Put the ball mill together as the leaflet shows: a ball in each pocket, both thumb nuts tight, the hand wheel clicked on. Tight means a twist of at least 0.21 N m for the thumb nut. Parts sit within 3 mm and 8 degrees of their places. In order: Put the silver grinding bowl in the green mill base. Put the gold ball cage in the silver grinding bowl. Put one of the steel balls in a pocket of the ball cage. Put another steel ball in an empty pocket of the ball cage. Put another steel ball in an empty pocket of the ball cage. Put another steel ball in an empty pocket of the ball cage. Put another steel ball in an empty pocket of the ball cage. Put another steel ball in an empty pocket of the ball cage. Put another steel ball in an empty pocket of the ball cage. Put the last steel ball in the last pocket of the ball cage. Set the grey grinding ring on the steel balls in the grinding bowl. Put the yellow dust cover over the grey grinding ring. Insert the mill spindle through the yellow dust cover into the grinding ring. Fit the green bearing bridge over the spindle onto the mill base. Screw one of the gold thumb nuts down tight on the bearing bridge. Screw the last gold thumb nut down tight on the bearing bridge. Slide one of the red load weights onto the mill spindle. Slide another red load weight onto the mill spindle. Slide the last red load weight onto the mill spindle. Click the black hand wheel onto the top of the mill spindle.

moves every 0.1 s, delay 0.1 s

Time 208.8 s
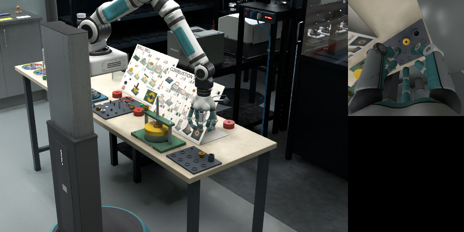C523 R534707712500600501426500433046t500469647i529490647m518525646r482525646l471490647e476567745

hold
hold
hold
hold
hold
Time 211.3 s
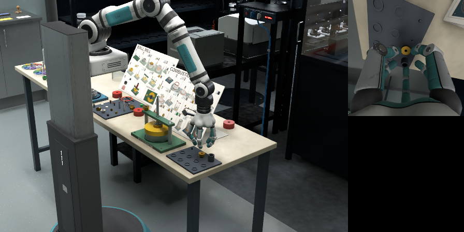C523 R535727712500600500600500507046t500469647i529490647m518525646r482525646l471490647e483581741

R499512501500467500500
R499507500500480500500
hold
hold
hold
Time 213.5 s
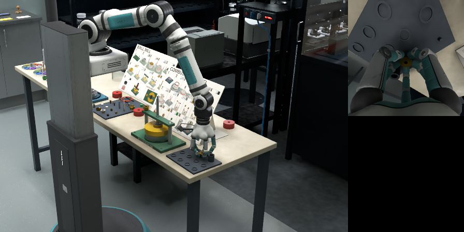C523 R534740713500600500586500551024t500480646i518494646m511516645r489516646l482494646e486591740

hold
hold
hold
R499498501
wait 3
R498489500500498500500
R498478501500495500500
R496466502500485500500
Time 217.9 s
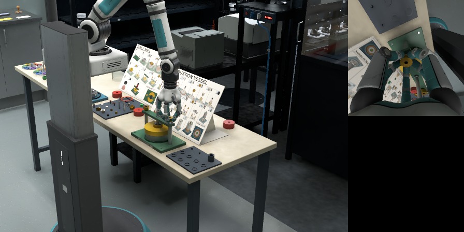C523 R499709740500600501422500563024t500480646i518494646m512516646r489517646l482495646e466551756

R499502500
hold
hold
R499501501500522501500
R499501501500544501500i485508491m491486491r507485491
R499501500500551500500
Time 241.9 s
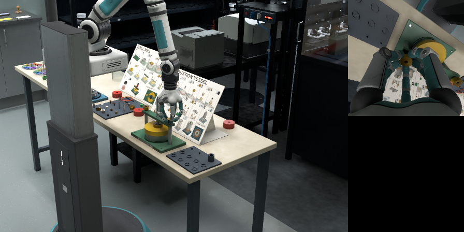C523 R499711741500600501489499599024t500480647i520493646m513517646r489516646l481494646e467552755

R498499501500551501500i486505492r508488492
R498498501500551500500
R498498501500551500500
R498499501500551500500
R498498501500551500500
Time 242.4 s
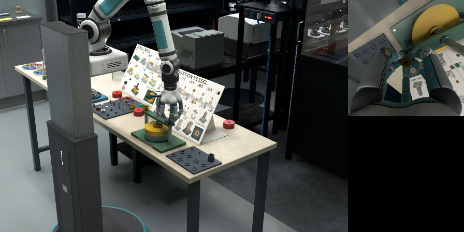C523 R499711740500600501576500565023t500480646i519494645m512516646r489515645l482494646e467552755

R499498502500551501500
R499499502500551501500
R499498501500551500500
R499498502500551500500
R499499502500551500500
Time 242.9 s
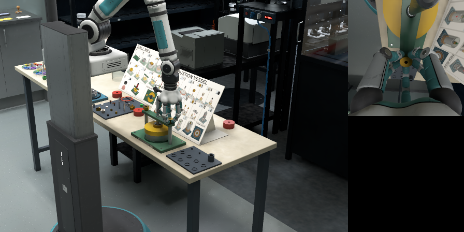C523 R499711740500600500596501473023t500480646i519494645m512517646r489515645l482494646e467552755

R499498501500551500500i487503493m490486490r509488492
R499498501500551500500
R499499502500551500500
R499498501500551500500
R500498501500550500500
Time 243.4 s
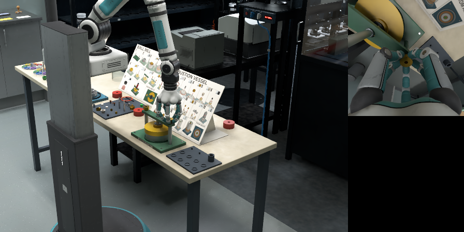C523 R498711740500600500531501405023t500481646i519494645m512517646r489516645l482494646e467552755

R500499501500550500500
R500498501500551500500
R500498501500551500500
R500499501500551500500
R500499501499551500500
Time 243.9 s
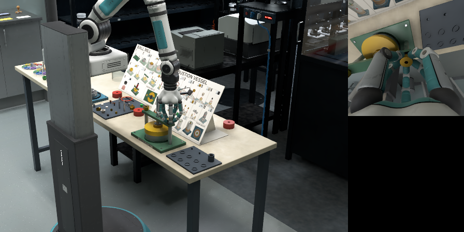C523 R498711741500600501440500420023t500481646i519494645m512517646r489516645l482494646e467552755

R499498501499551500500
R499498500500551500500
R499499500500551500500
R499499500500537500500
R499498500500516500500
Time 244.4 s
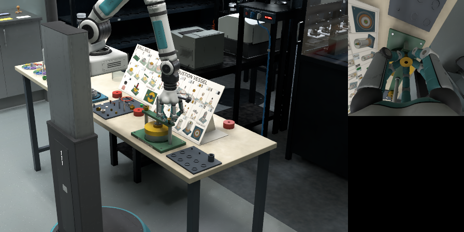C523 R499711741500600501400500506023t500481646i519494645m512517646r489516645l482494645e467552755

R499498500500504500500
hold
Rr507488492l513505492
R499499500500498500500t500506497i494502497m495493496r503494497l506502497
R499499500500496500500t500499500i500500501m500500501r501500500l501500500
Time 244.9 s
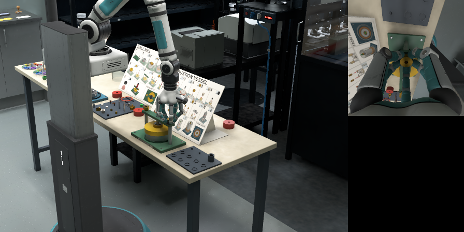C523 R499711741500600501402500520023t500481646i519494645m512517646r489515645l482494645e467552755

R499498501500495500500i501500500m501500500r500501500l499500500
R499499501500495500500m501500500
R499499500500483500500t500500499i500499499m500500499r500501499l499500499
R499499500500464500500t500499499i501499499m501501499r499501499l499500499
R499499500500452500500t500496500i503498500m502503500r498503500l496499500
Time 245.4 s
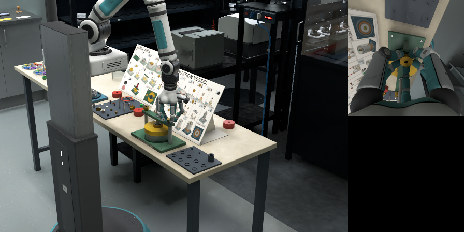C523 R499711741500600501400500504027t500479647i522494646m513518646r488517645l480493646e467552755

R499499500500449500500t500496500i503498500m502503500r498504500l497499500
R500499500500449499500i502499500m501501500r499503500
R500499501500450499500t500498500i501500500m500501500r499501500
R499499501500450500500i500500501r499501501l499500501
R499499500500449500500l498500501
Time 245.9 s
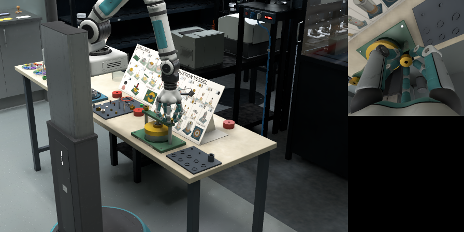C523 R499710741500600500438500422035t500474646i524492645m515520646r486521645l477492646e467552755

R499499500500449500500i500500501m501501501r499501501
R499499500500449500500
R499499500501449500500
R499499500501449500500
R499500500500449500500
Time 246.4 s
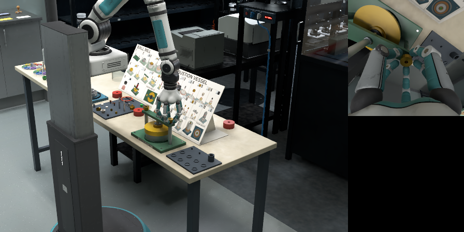C523 R499710741500600501531501405037t500473646i525492647m516521647r485521646l475492646e467552755

R500500500500449499500
R500499501500449499500
R499499501500449500500
R499499500500449500500
R499500500500450500500
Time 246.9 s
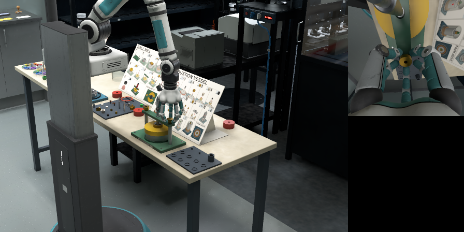C523 R499710741500600501596500472037t500473646i525492647m516521647r485521646l475492646e467552755

R499500500500450500500
R499499500500449500500
R499499500500449499500
R499499501500449499500
R499499500500449500500
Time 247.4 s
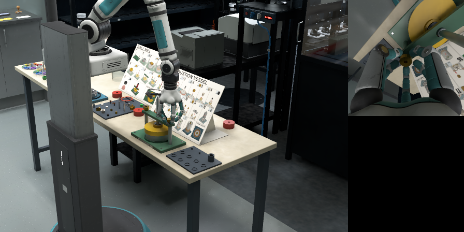C523 R499710741500600501577500564037t500473646i525492647m516521647r485521646l475492646e467552755

R500499500500449500500
R500500500500449500500
R499500501500449500500
R499499501500449500500
R499499500500450499500
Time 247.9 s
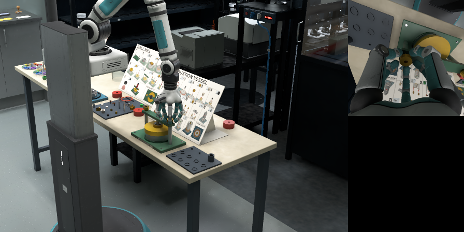C523 R499710741499600500490499600037t500473646i525492647m516521647r485521646l475492646e467552755

R499499500500450499500
R499499500500456500500
R499499500500475500500
R499500500500492500500
hold
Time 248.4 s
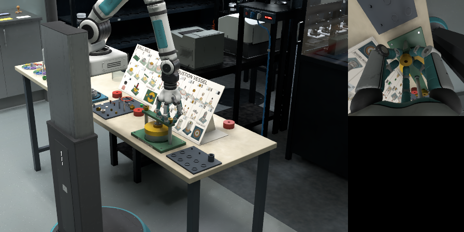C523 R499710741500600500422499562037t500473646i525492647m516521647r485521646l475492646e467552755

hold
R500499501500503500500t500502500i498501500m498498500r501498500l502500500
R500499501500505500500t500504500i495501500m497496500r502496500l504501500
R499499500500505500500t500504500m497495500l505501500
R499499500500508500500t500504500i495502500m497495500r502496500l505501500
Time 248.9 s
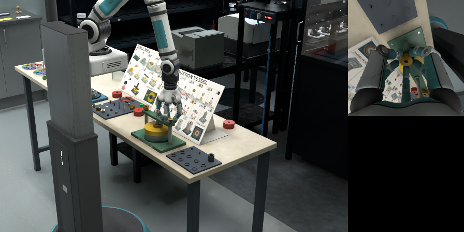C523 R499710741499600500424499564033t500475646i523493647m514520647r486520646l476493647e467552756

R499500500500525500500t500504500i499500499m497496499r503496500l505501500
R499500501500542500500t500501499i497501498r501499499l502501499
R499500501500549500500t500505497i490503495m493492495r505494496l510503495
R499500500500550500500t500511494i483506491m488486490r509488491l517505490
R499499500500550500500t500515492i479508487m485482486r512484488l522507486
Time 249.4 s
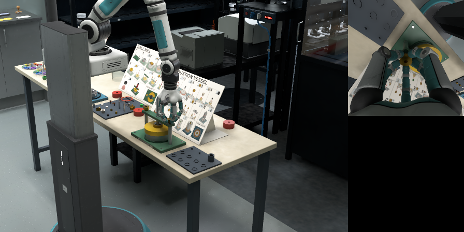C523 R499710741500600501470499595025t500478646i520493646m513516647r488516646l480494647e467552755

R499499500500550500500i480507488
R499499501500551500500m486484487
R499498501500551501500i480505489r511485490
R499498501500550501500
R499498501500550500500
